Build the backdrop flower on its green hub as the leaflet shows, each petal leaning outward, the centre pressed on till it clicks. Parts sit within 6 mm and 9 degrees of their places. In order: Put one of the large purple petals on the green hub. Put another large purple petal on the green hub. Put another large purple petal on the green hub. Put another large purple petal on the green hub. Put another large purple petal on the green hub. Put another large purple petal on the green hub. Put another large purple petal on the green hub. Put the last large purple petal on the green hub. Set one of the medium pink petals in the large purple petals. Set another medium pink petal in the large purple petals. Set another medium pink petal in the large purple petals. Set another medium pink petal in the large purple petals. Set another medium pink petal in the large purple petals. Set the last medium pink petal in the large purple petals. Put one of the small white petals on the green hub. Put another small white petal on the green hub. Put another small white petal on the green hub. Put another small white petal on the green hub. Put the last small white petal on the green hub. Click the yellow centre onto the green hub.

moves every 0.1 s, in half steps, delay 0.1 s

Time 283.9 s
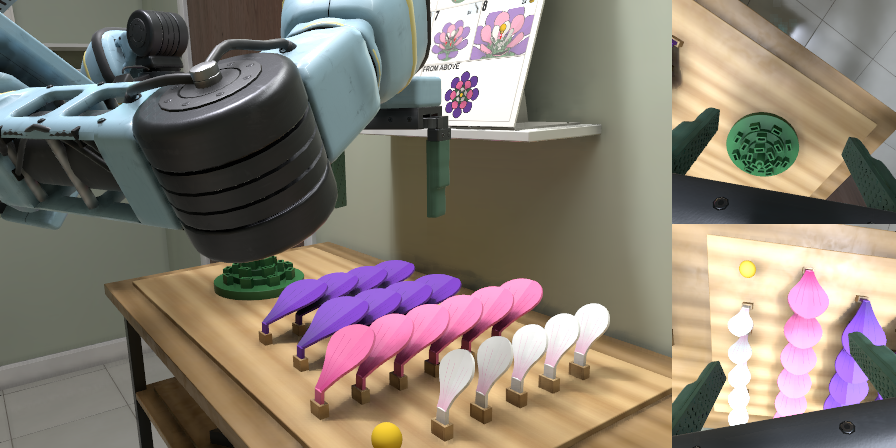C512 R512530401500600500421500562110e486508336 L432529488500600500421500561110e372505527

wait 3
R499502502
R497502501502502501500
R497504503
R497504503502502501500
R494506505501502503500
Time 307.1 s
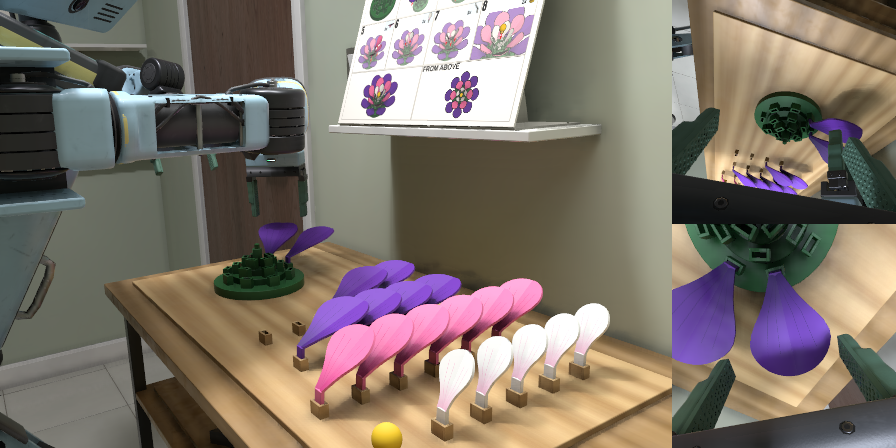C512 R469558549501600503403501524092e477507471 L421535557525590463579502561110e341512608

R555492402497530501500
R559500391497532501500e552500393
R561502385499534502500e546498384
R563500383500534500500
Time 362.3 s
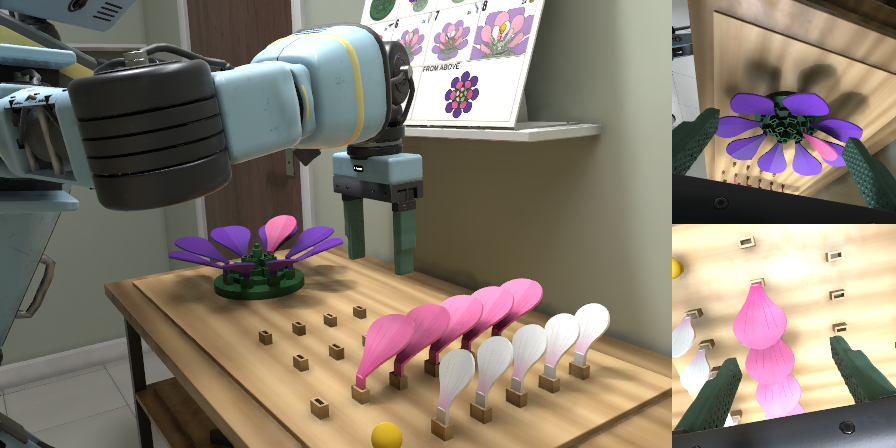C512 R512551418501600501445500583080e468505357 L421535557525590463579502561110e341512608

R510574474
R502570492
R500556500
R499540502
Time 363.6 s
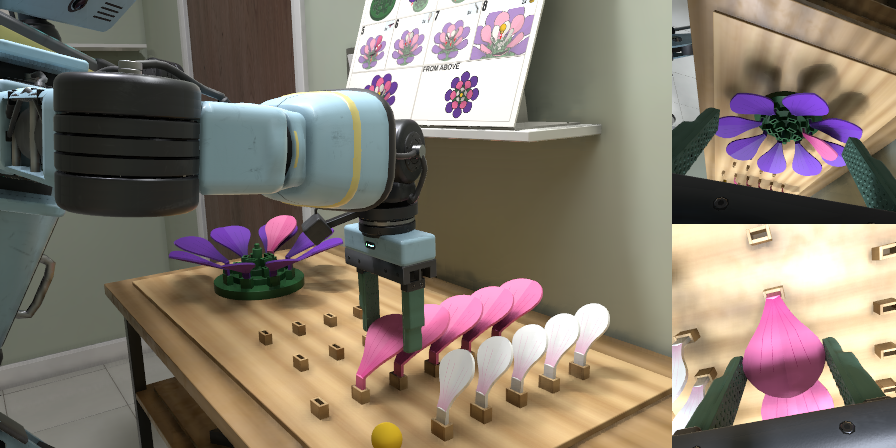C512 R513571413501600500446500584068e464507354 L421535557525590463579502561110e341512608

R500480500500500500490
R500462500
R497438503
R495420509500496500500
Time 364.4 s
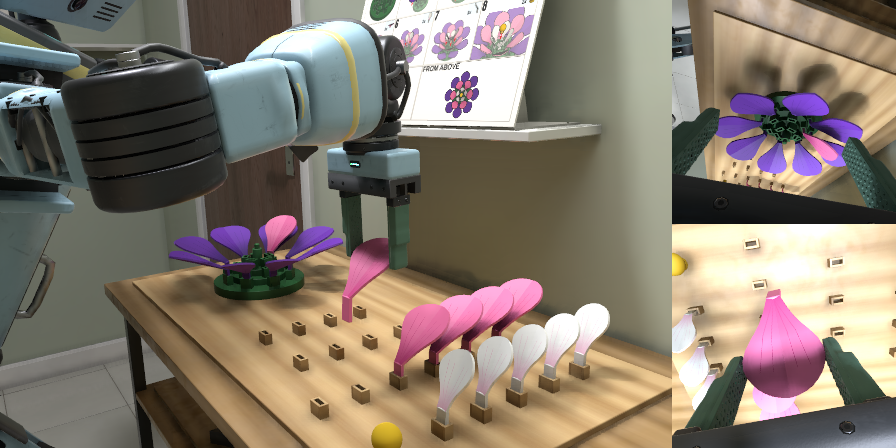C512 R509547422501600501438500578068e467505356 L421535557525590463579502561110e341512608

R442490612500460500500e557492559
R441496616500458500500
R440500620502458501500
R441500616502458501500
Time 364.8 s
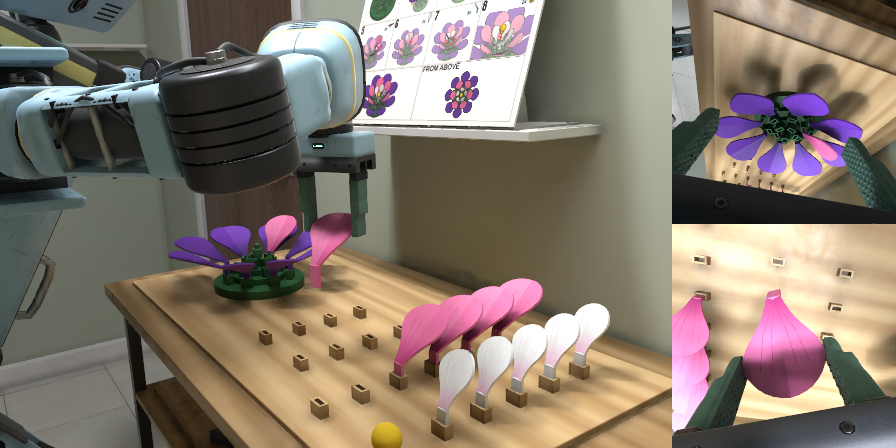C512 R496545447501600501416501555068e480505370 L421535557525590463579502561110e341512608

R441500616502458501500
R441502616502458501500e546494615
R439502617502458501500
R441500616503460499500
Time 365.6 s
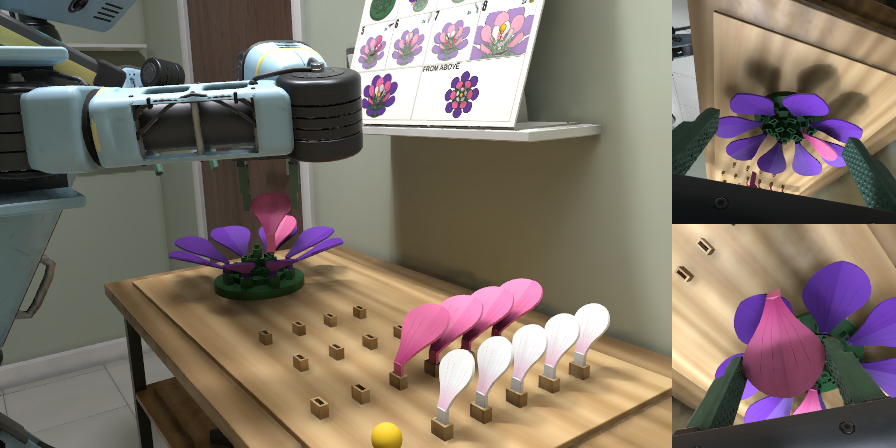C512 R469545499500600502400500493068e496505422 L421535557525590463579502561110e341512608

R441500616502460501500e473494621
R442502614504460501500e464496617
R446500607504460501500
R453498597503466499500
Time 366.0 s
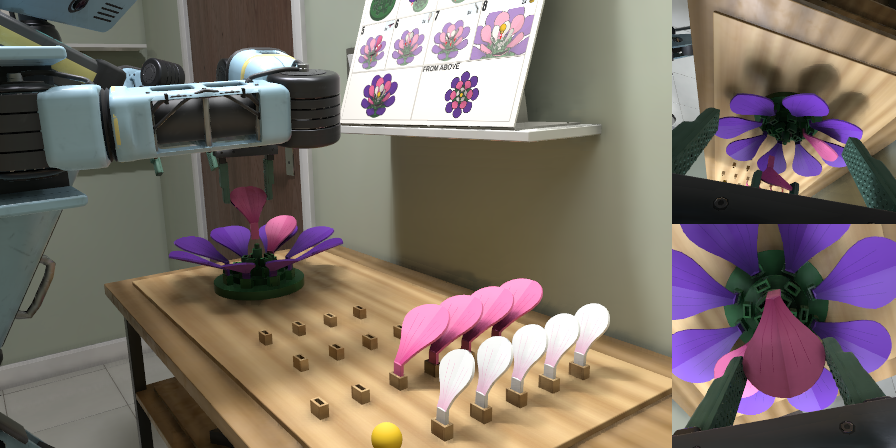C512 R456546524498600503407499462068e489503450 L421535557525590463579502561110e341512608

R465512573503474499500
R477526547502482501500
R490538524502492501500
R500546506
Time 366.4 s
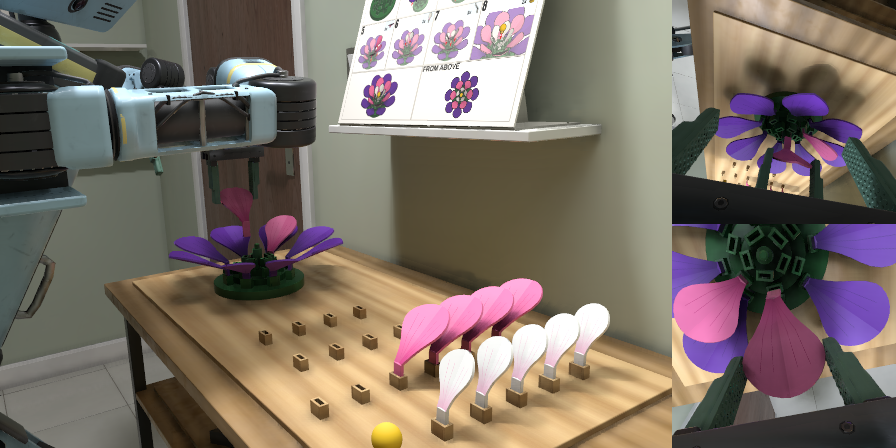C512 R448549538498600503416500446068e481504466 L421535557525590463579502561110e341512608

R502542501
R503530499
R500516500
R500506500
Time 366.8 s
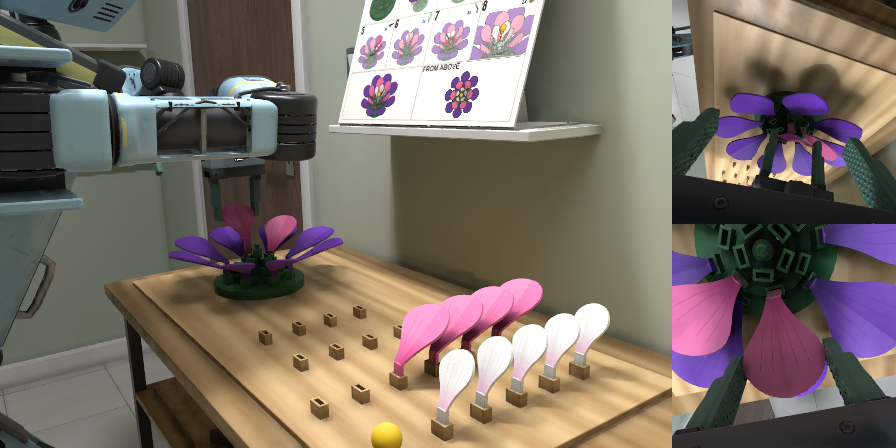C512 R449557538498600503416500446068e481509466 L421535557525590463579502561110e341512608

hold
hold
R500502500
R500506500
R501512498
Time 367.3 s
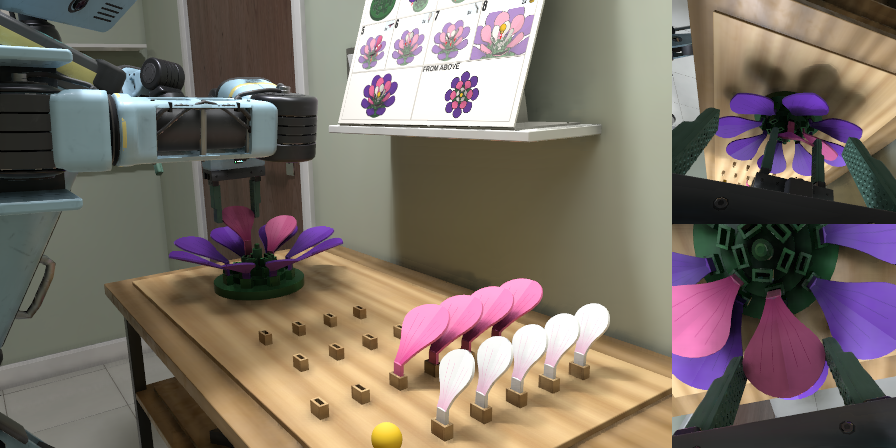C512 R449558538498600504416500446068e481510466 L421535557525590463579502561110e341512608

R501518498
R500522500e500504500
R499524502498498499500
R499516502
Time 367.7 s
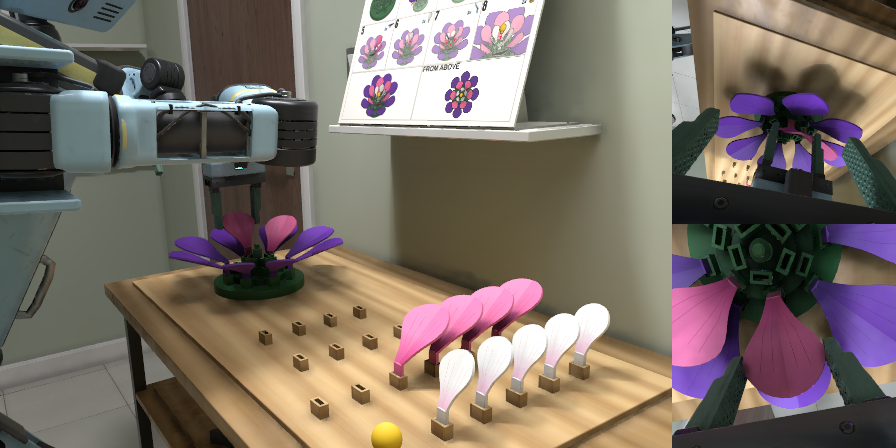C512 R449562538498600504416500446068e481511466 L421535557525590463579502561110e341512608

hold
R500500500
hold
R500500500500502500514
R500500500500502500512
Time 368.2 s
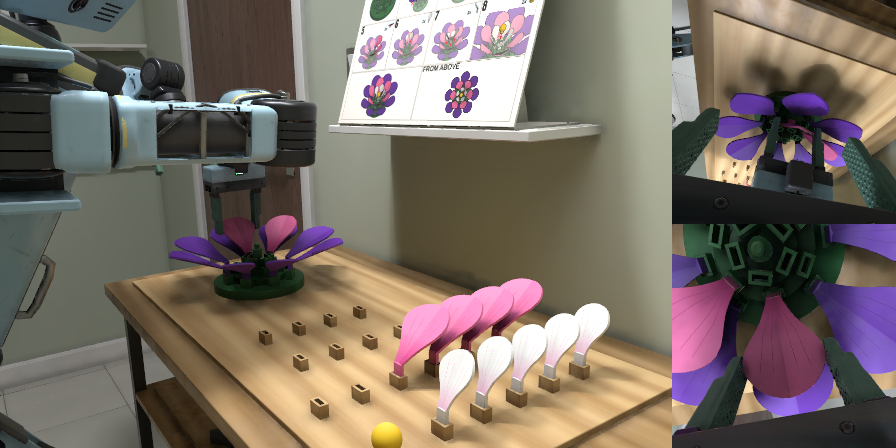C512 R448564538498600503416500446068e481512466 L421535557525590463579502561110e341512608

hold
hold
R500498500
R500484500500498500500
R500468500
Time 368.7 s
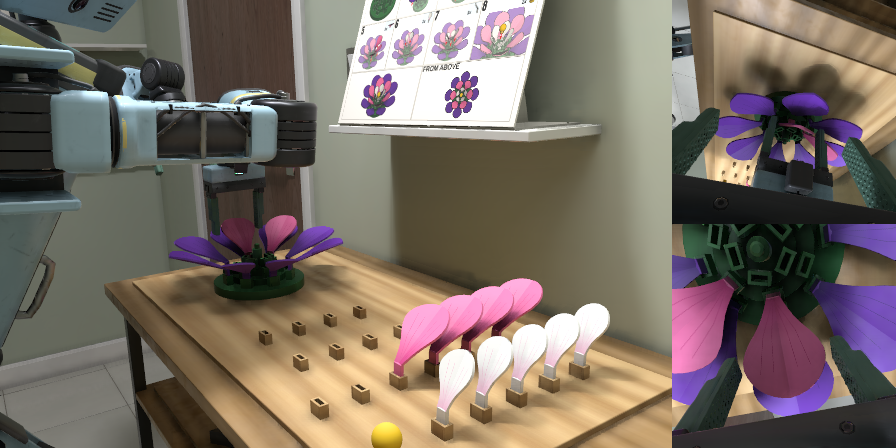C512 R448564538498600503416500446080e481512466 L421535557525590463579502561110e341512608

R501456498500500500500
R505452491500504500500
R519466472500512500500
R532482449500518500500
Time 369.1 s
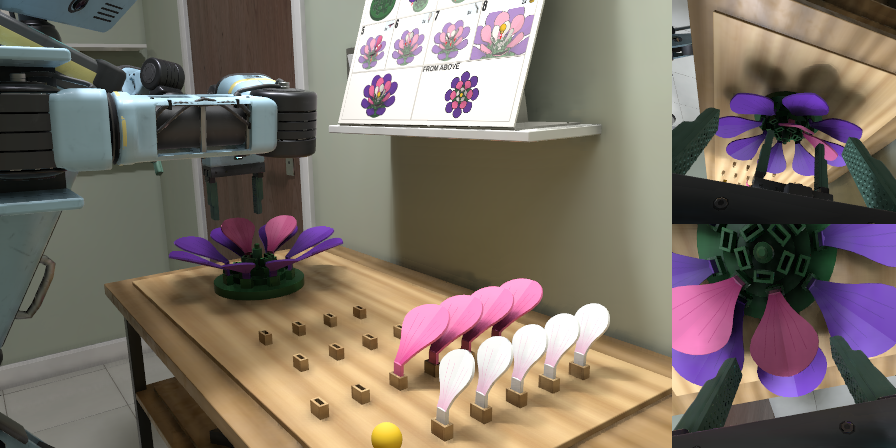C512 R449555538498600503415500447080e481508466 L421535557525590463579502561110e341512608

R551494424498528499500e543496423
R562498406497536501500e544498405
R568500395499540502500e541502389
R569500392500542500500e535502381
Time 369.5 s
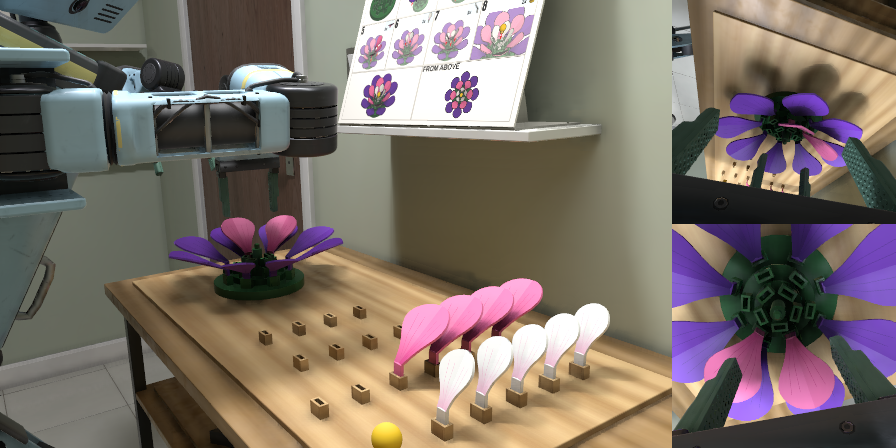C512 R459552522499600503406500465080e490507450 L421535557525590463579502561110e341512608

R570502388498544499500e525504378
R570500390497542501500e513502376
R572498390497542501500e503500375
R572502390498542499500e493500379
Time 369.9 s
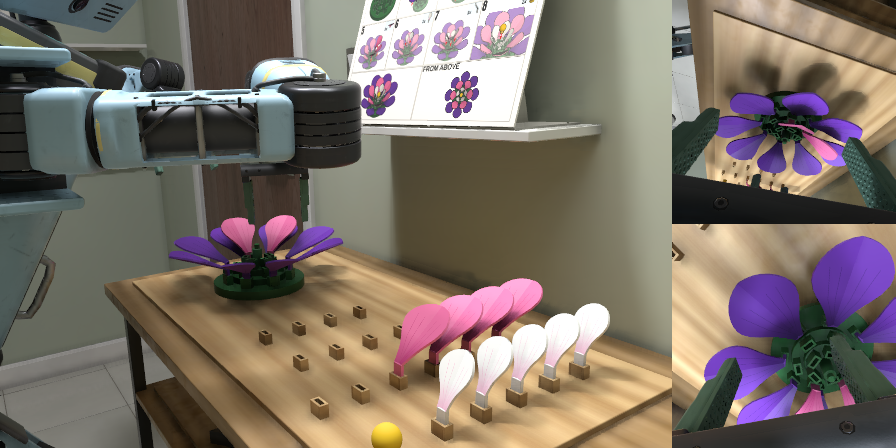C512 R475552498500600503400500497080e495507422 L421535557525590463579502561110e341512608

R572502390498542499500e485500380
R571498392498542499500e476498388
R569498392498542499500e469498398
R570500388497542501500e462500400
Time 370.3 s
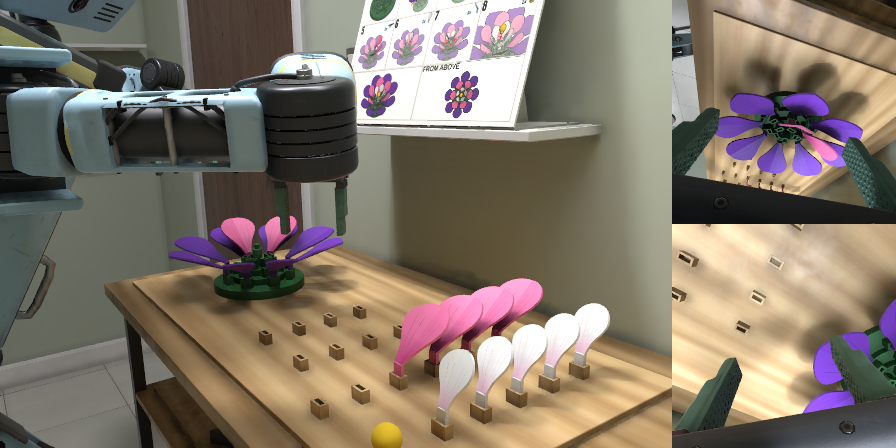C512 R491552474501600502404500529080e492507396 L421535557525590463579502561110e341512608

R570502390497542501500e459498410
R572500390498542499500e456494417
R571500392498542499500e458496433
R569498392500542500500
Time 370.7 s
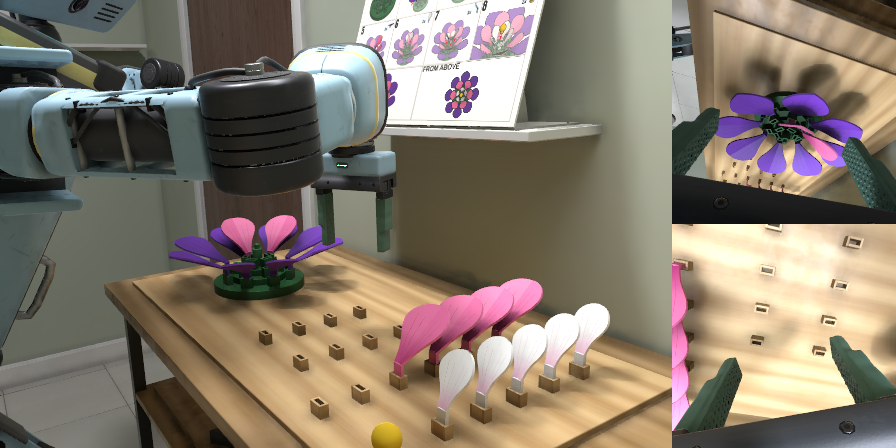C512 R507552449501600501419500559080e483507375 L421535557525590463579502561110e341512608

R565500397500540500500
R557506409498534499500
R543520434498526499500
R528540458498516499500
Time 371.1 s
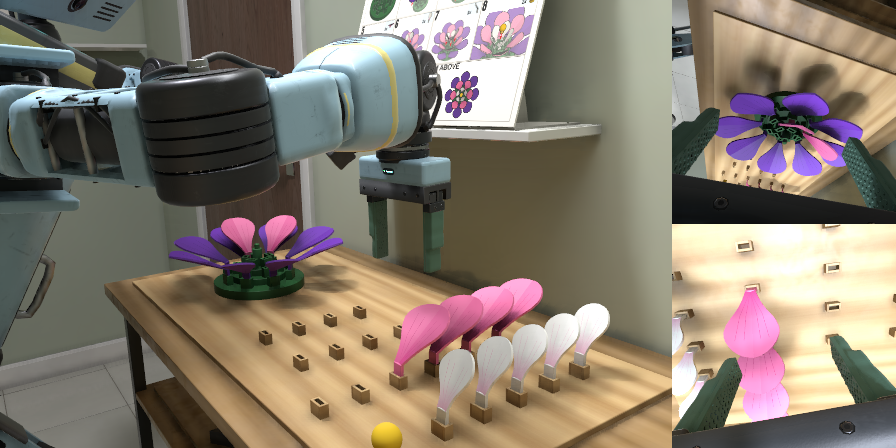C512 R521553427500600501440500580080e475507364 L421535557525590463579502561110e341512608

R514560481498508499500
R504570493
R501562498
R500544500
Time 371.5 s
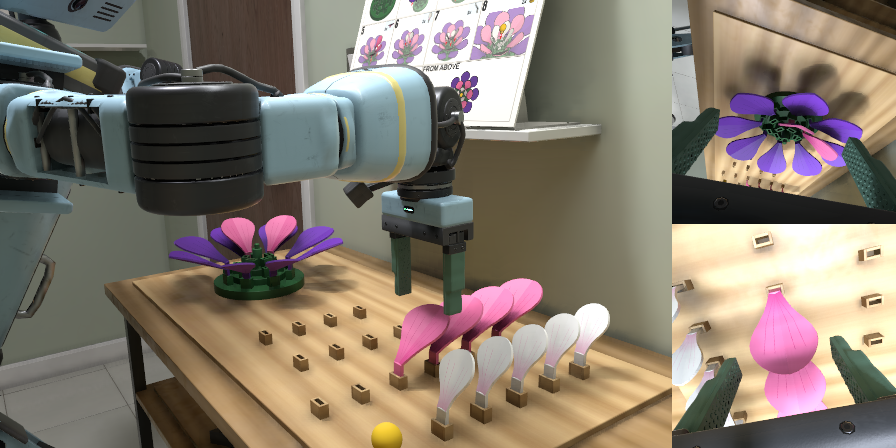C512 R525565421500600500447500585080e474509363 L421535557525590463579502561110e341512608

R499524502
hold
hold
hold
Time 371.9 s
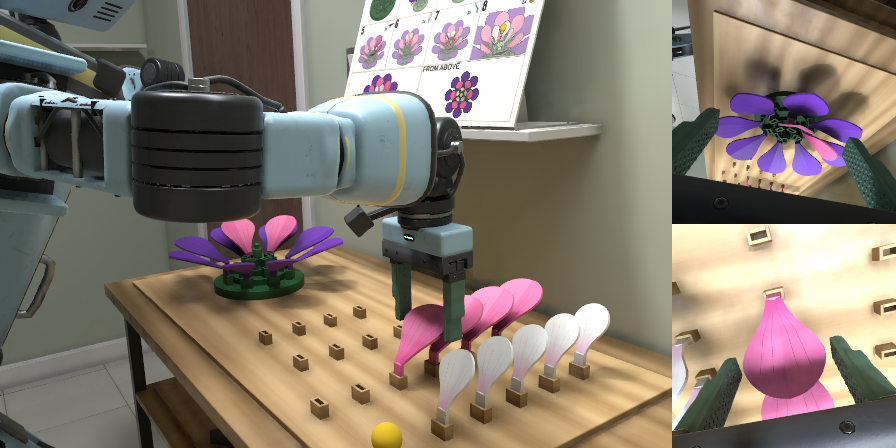C512 R525571421501600500447501584080e474510363 L421535557525590463579502561110e341512608

R500498500500500500460
R500500500500500500460
R500500500500500500460
R500500500500500500490
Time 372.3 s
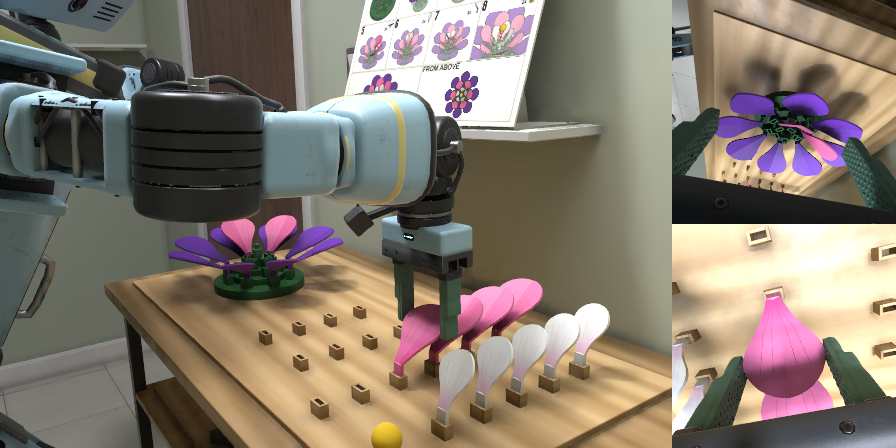C512 R525571421501600500446501584068e474510363 L421535557525590463579502561110e341512608

R500498500500500500490
R500482500500500500490
R497462501
R491438510500492500500
R480420523500482500500
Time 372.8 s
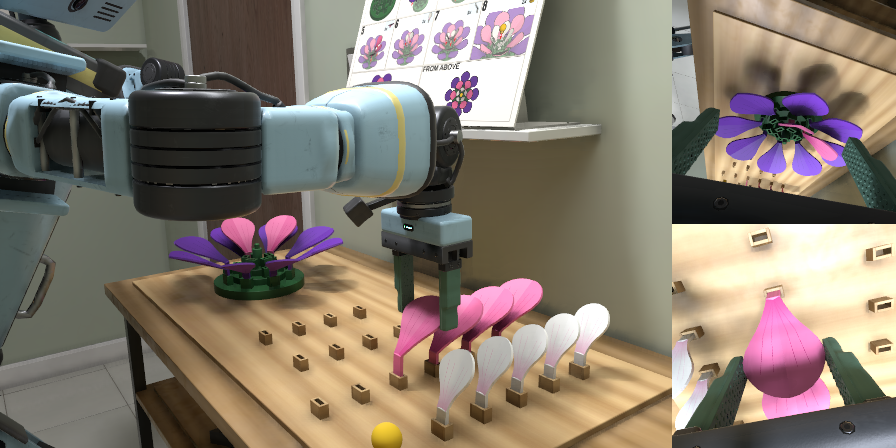C512 R525567421501600500446501584068e474509362 L421535557525590463579502561110e341512608

R461416546500466500500e513480512
R443424568500448500500e520480523
R427446586500436500500e527488534
R418472596499428502500e536494547
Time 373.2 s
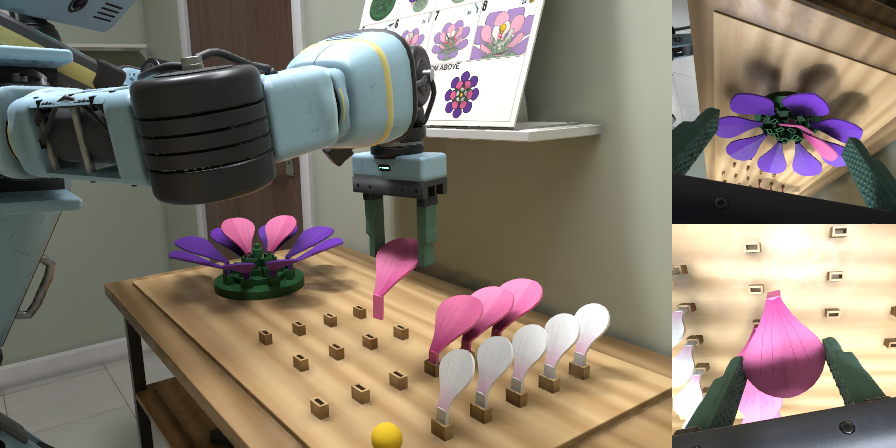C512 R517549430501600500427501568068e476506365 L421535557525590463579502561110e341512608

R415490599499426502500e538496552
R414498601502424501500
R415500599502424501500
R413502599501424503500
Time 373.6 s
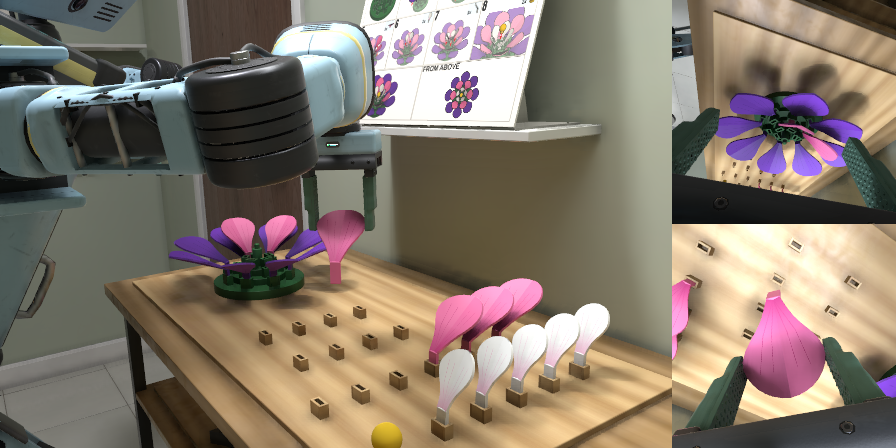C512 R498545452501600501402501518068e484505377 L421535557525590463579502561110e341512608

R415500599501426503500
R415500599502426501500e535496609
R416502597502426501500e527494615
R415500599502426501500e519496621
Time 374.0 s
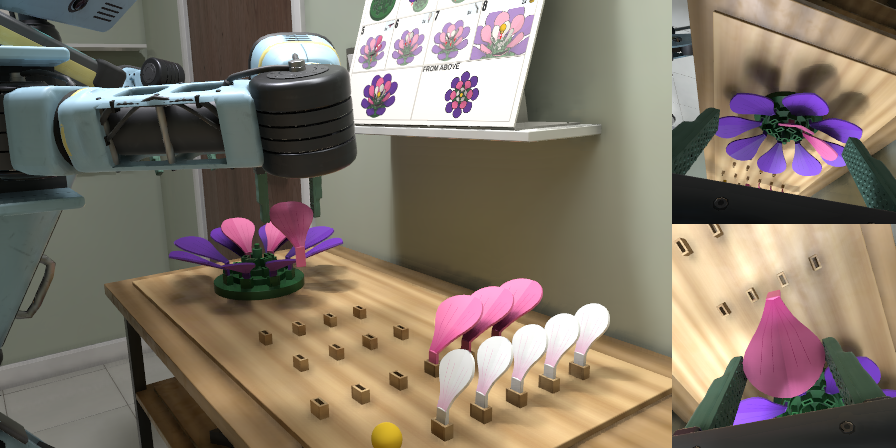C512 R479545474499600501408500461068e493505399 L421535557525590463579502561110e341512608

R415500599501426503500e509498628
R413502599501424503500e496498635
R413500599501426503500
R416498597502428501500
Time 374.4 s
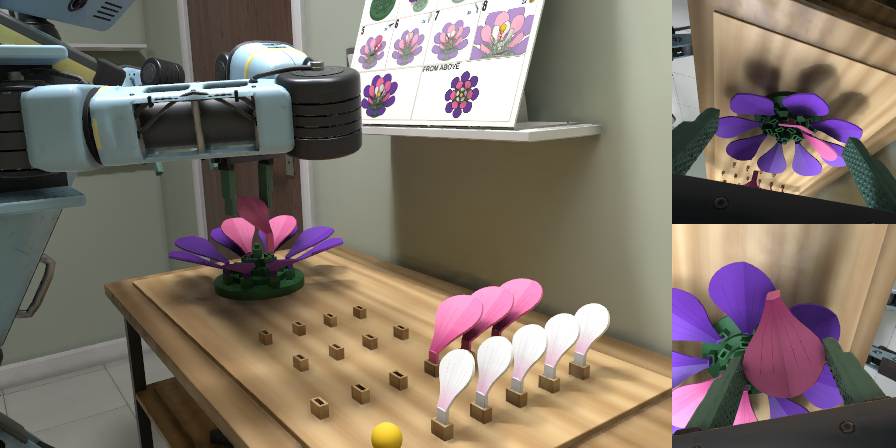C512 R460546496497600501445499417068e495504427 L421535557525590463579503561110e341512608

R423500587502432501500
R435504574502442501500
R454512553502460501500
R474524532502476501500
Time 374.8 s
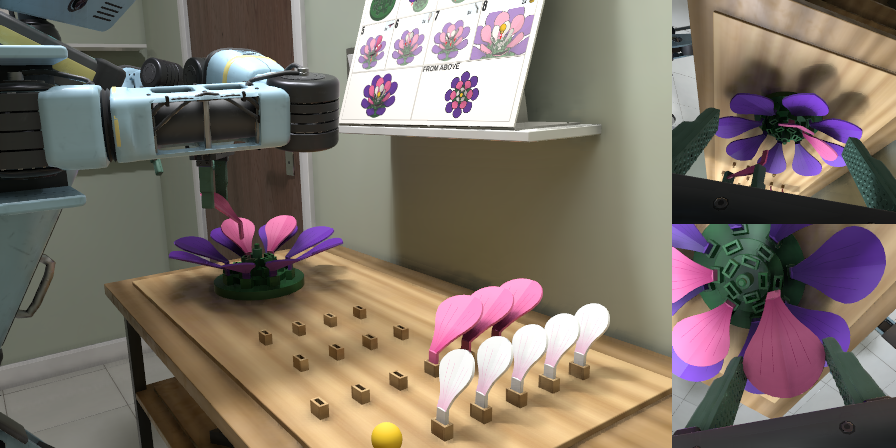C512 R442546515497600499493499400068e488505453 L421535557525590463579502561110e341512608

R489538515
R499548504
R502544501
R503532499500500500500e504512493
